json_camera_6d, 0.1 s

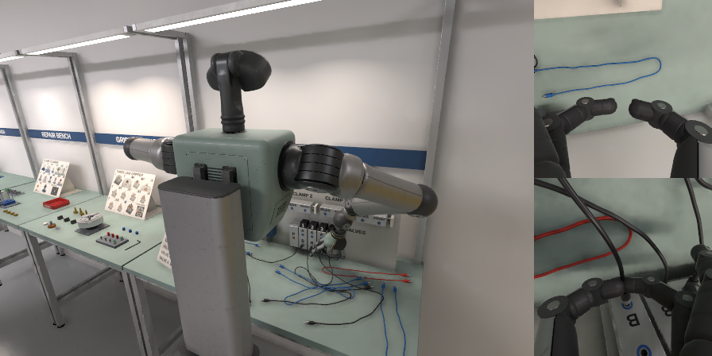R 278 351 1282, -9 79 60, -91 -31 27, 0, tips 0 -7 128, 23 77 145, 0 5 131, -23 78 145. L -313 156 1500, 10 93 35, -66 -19 72, 11, tips 0 15 129, 23 -101 130, 0 -14 131, -23 -101 130. Base. Camera 793, -5 -95 -31
{"right": {"position": [0.278, 0.351, 1.282], "rotation": [-0.404, 0.522, -0.751, -0.910, -0.310, 0.274], "gripper": 0.000, "thumb": [0.000, -0.007, 0.128], "index": [0.023, 0.077, 0.145], "middle": [0.000, 0.005, 0.131], "ring": [-0.023, 0.078, 0.145]}, "left": {"position": [-0.313, 0.156, 1.500], "rotation": [-0.740, 0.304, -0.600, -0.664, -0.195, 0.722], "gripper": 0.011, "thumb": [0.000, 0.015, 0.129], "index": [0.023, -0.101, 0.130], "middle": [0.000, -0.014, 0.131], "ring": [-0.023, -0.101, 0.130]}, "base": [0.000, 0.000, 0.000]}

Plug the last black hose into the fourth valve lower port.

{"right": {"position": [0.281, 0.351, 1.289], "rotation": [-0.404, 0.522, -0.751, -0.910, -0.310, 0.274], "gripper": 0.000, "thumb": [0.000, -0.002, 0.125], "index": [0.023, 0.078, 0.145], "middle": [0.000, -0.004, 0.125], "ring": [-0.023, 0.078, 0.145]}, "left": {"position": [-0.313, 0.156, 1.500], "rotation": [-0.740, 0.304, -0.600, -0.664, -0.195, 0.722], "gripper": 0.011, "thumb": [0.000, 0.016, 0.129], "index": [0.023, -0.103, 0.129], "middle": [0.000, -0.014, 0.131], "ring": [-0.023, -0.103, 0.129]}, "base": [0.000, 0.000, 0.000]}
